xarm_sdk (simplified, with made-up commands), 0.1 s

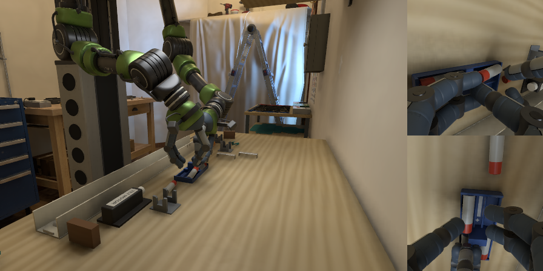R 405 -256 52, -1 15 -99, -99 -16 -2, 20, tips 0 -19 145, 12 18 147, -12 18 147. L 412 -201 42, -1 -63 -78, -1 -78 63, 0, tips 0 4 143, 12 -2 145, -12 1 144. Base. Camera 632 -768 246, -33 92 -22, 94 34 0
right.set_servo_cartesian([405.0, -255.9, 52.3, -178.9, 8.4, -80.4])
right.set_gripper_position(136)
right.move_thumb(0.0, -19.5, 145.5)
right.move_index(11.5, 17.8, 146.7)
right.move_middle(-11.5, 17.8, 146.7)
left.set_servo_cartesian([412.3, -201.1, 41.9, 140.9, 0.1, -0.6])
left.set_gripper_position(0)
left.move_thumb(0.0, 3.5, 143.0)
left.move_index(11.5, -2.1, 144.8)
left.move_middle(-11.5, 1.4, 143.6)
base.move(0.0, 0.0, 0.0)

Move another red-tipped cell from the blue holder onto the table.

right.set_servo_cartesian([413.4, -252.8, 50.0, -183.6, 6.5, -89.5])
right.set_gripper_position(137)
right.move_thumb(0.0, -19.5, 145.4)
right.move_index(11.5, 18.0, 146.9)
right.move_middle(-11.5, 17.7, 147.1)
left.set_servo_cartesian([410.7, -200.9, 31.8, 141.9, 0.1, -0.5])
left.move_thumb(0.0, 1.1, 142.7)
left.move_index(11.5, -2.7, 144.5)
left.move_middle(-11.5, -1.4, 144.4)
base.move(0.1, -0.1, 0.0)
